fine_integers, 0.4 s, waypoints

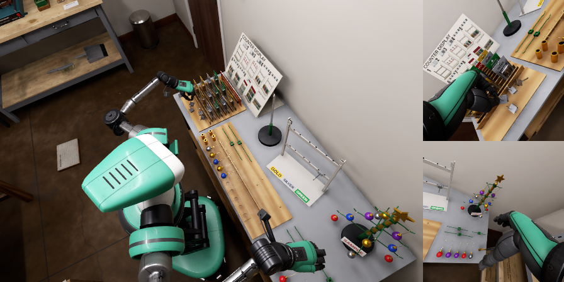R 506 -309 434, 0 0 -100, 100 0 0, 96, tips 15 -12 123, 21 106 124, 4 106 125, -13 107 122, -28 104 102. L 196 612 133, 2 3 -100, -100 8 -2, 0, tips 15 -39 124, 16 -54 126, 6 -44 68, -9 -41 61, -21 -40 55. Base. Camera 354 -392 1301, -5 51 -86, 98 -12 -13
50596,-30910,43358,22200,22210,15,9600,1495,-1204,12306,2111,10564,12424,395,10633,12532,-1254,10668,12163,-2815,10436,10223,19625,61214,13260,-21106,22767,112,0,1513,-3887,12396,1623,-5393,12591,627,-4372,6838,-949,-4107,6063,-2120,-4012,5484,0,0,0

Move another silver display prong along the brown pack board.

50606,-30932,43335,22203,22212,16,9600,1492,-1200,12307,2113,10562,12425,393,10631,12533,-1256,10666,12164,-2816,10434,10224,18727,64083,13379,-25634,17685,245,0,1512,-4368,12324,1751,-5022,12414,624,-4371,6866,-960,-4077,6118,-2089,-4011,5470,-2,3,0
